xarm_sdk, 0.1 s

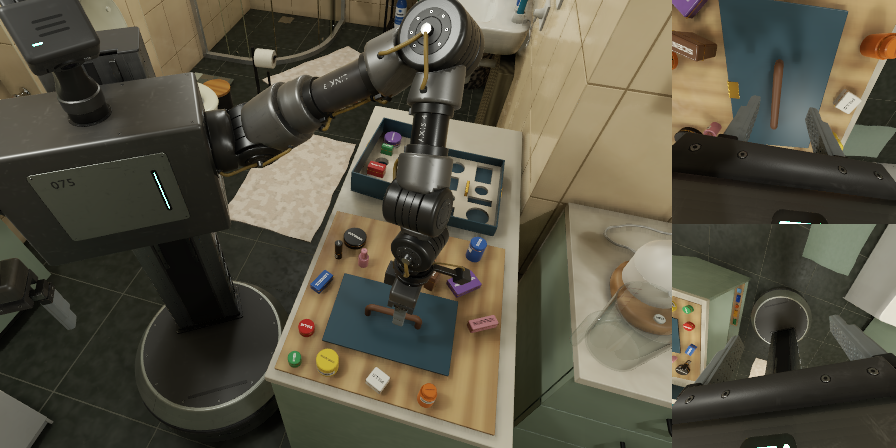R 371 -110 330, 0 0 -100, 0 -100 0, 110. L 375 475 113, -1 0 -100, 77 -64 -1, 59. Camera 741 224 868, -62 18 -77, 28 96 0
right.set_servo_cartesian([371.4, -109.7, 330.3, 180.0, 0.0, 0.0])
right.set_gripper_position(850)
left.set_servo_cartesian([374.5, 474.5, 113.4, -179.6, 0.0, 50.2])
left.set_gripper_position(456)

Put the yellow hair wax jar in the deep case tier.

right.set_servo_cartesian([371.1, -109.5, 330.4, 180.0, 0.0, 0.0])
left.set_servo_cartesian([394.7, 425.8, 112.2, -179.9, 0.0, 50.1])
